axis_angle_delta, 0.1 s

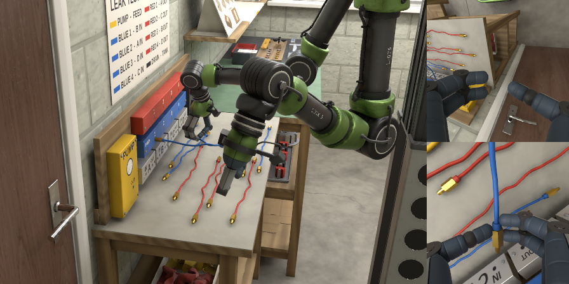R 553 -252 945, 10 24 -97, 46 85 26, 7, tips 0 -14 127, 12 10 131, -12 11 131. L 330 384 1143, 23 -37 -90, 16 93 -34, 24, tips 0 21 130, 12 -20 130, -12 -20 131. Base. Camera 187 1257 1614, 18 -90 -40, -98 -21 2

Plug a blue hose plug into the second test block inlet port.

right position: 1.8 3.9 -1.1; rotation: 0.28 -0.11 0.95 15.7; gripper: 0.0; thumb: 0.0 0.7 -0.3; index: 0.0 -0.6 -0.4; middle: 0.0 -0.8 -0.4
left position: 0.0 0.0 0.0; gripper: 2.4; thumb: 0.0 0.0 0.0; index: 0.0 0.0 0.0; middle: 0.0 0.0 0.0
base: 0.0 0.0 0.0
